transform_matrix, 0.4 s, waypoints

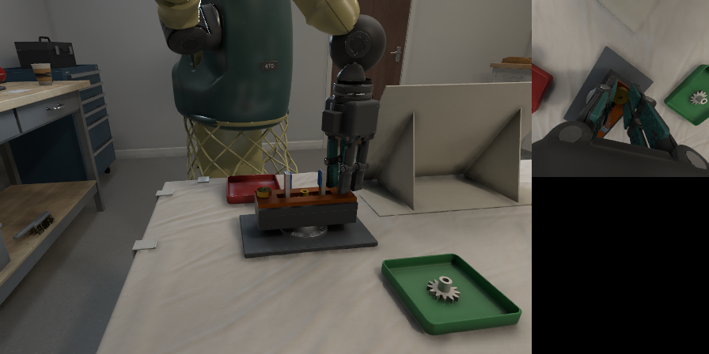R 725 -151 107, 0 -1 -100, 100 -6 0, 21. Base. Camera 1127 -552 334, -80 46 -37, 51 86 -1
matrix: 0.064 0.998 0.002 0.725 0.998 -0.064 -0.010 -0.151 -0.010 0.003 -1.000 0.107; gripper: 0.021
base: 0.000 0.000 0.000

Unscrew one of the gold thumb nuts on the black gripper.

matrix: -0.688 0.725 -0.001 0.725 0.725 0.688 0.003 -0.151 0.003 0.001 -1.000 0.108; gripper: 0.013
base: 0.001 0.000 -0.001
